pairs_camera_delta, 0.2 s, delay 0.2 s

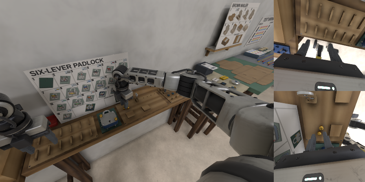R -73 80 600, 0 77 64, 68 47 -56, 25. L -345 200 380, 0 77 64, 88 -30 37, 61. Base. Camera 489, 0 -77 -64

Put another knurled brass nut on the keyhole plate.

R: position x=-2 y=+14 z=+10 | L: position x=+0 y=+0 z=+0 | base forward=+0 left=+0 turn_left=+0.0
